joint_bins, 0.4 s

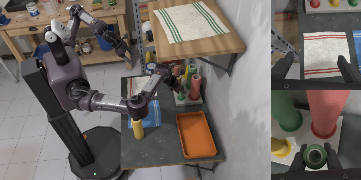R joints 93 45 -96 88 -62 -22 -47, 667 -239 95, 57 -5 -82, -8 -100 0, 32. L joints 126 49 -102 130 -65 0 -35, 463 84 224, 49 -28 -83, -50 -86 0, 85. Torso joints 643. Base. Camera 125 -1017 1114, 20 66 -72, 91 -40 -12

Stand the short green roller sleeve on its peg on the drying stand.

125 127 127 127 132 126 127 61 128 128 128 128 128 128 128 197 128 128 128 128
